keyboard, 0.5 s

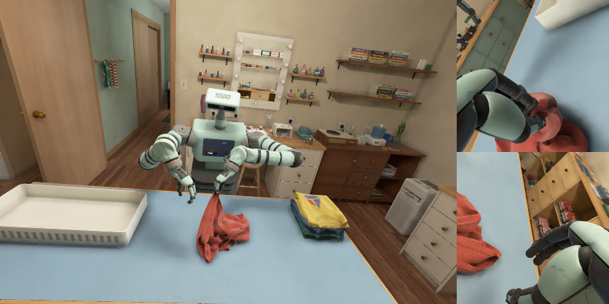R -106 483 633, 1 100 1, 81 0 -59, 42, tips 12 12 104, 18 67 106, 3 67 105. L 22 571 815, -3 100 -4, 64 5 77, 0, tips 12 -38 102, 17 -48 105, 4 -45 104. Base. Camera 1514, 5 41 91, 99 -11 0

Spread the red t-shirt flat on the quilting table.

R> d45 f37 s27 i2 e4 j3 L> d6 f11 w9 i1 e1 l1
